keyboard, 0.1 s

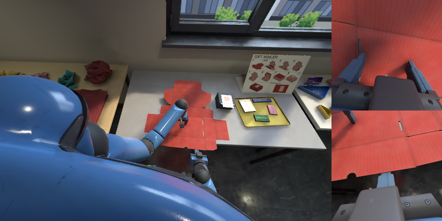R 200 847 222, 8 64 76, 99 0 -10, 0. L 90 821 415, 0 100 1, 99 0 -11, 94. Base. Camera 1596, 0 85 53, 100 0 0

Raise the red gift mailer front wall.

R> a1 r5 w1
